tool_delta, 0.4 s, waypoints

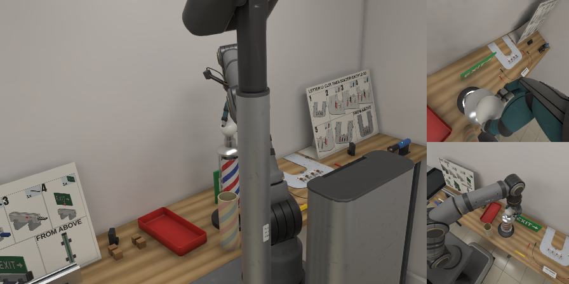R 23 498 1310, -36 88 -32, 64 48 59, 42, tips 11 10 104, 17 65 105, 2 64 105. Base. Camera 831, -2 39 92, 100 6 0

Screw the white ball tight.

R500498504500519534485t509540486i500474492m501488497 B500500500
